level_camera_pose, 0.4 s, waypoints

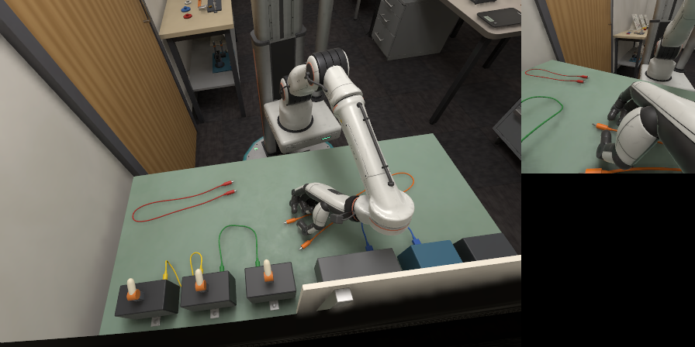R 42 729 319, -55 82 -18, -29 1 96, 12, tips 24 43 155, 24 91 157, 9 62 105, -14 57 94, -31 55 85. Base. Camera 748, -8 82 56, 100 9 0
R510682330445582482471501596012t500500500i500500500m500500500r500500500l500500500 B500500500

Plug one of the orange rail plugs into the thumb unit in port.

R509686330446582482469500595012
